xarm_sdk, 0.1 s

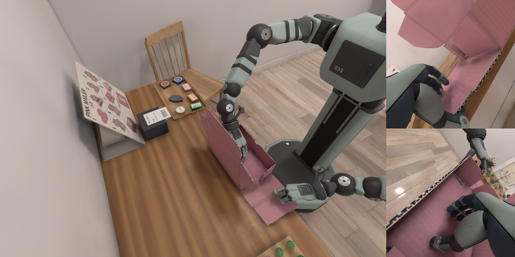R 562 -41 815, 1 0 -100, -1 100 0, 50, tips 13 9 105, 17 73 105, 5 71 105, -10 74 103. L 548 197 805, 42 -19 -89, -81 36 -46, 29, tips 13 -11 91, 13 -67 91, 5 -37 62, -8 -34 55. Base. Camera 907 317 1528, -25 -60 -76, -89 45 -6
right.set_servo_cartesian([561.6, -41.0, 814.8, -180.0, 0.7, -179.3])
right.set_gripper_position(531)
right.move_thumb(12.6, 8.9, 104.6)
right.move_index(17.4, 72.9, 104.8)
right.move_middle(4.9, 70.8, 105.0)
right.move_ring(-10.5, 73.9, 102.5)
left.set_servo_cartesian([547.8, 197.0, 805.2, -152.5, -0.1, -113.8])
left.set_gripper_position(302)
left.move_thumb(13.2, -10.7, 90.7)
left.move_index(13.2, -67.1, 90.9)
left.move_middle(5.1, -36.8, 62.3)
left.move_ring(-8.2, -34.0, 55.4)
base.move(0.0, 0.0, 0.0)

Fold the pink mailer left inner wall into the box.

right.set_servo_cartesian([557.3, -43.9, 804.1, -179.7, -0.1, -179.4])
right.set_gripper_position(620)
right.move_thumb(17.6, 1.9, 104.6)
right.move_index(17.4, 73.0, 104.7)
right.move_middle(4.0, 74.0, 105.9)
right.move_ring(-10.4, 74.1, 102.5)
left.set_servo_cartesian([551.7, 191.4, 827.1, -154.5, 0.0, -122.3])
left.move_thumb(13.1, -10.8, 90.6)
left.move_index(13.1, -67.2, 91.0)
left.move_middle(5.1, -36.1, 62.4)
left.move_ring(-8.2, -33.3, 55.4)
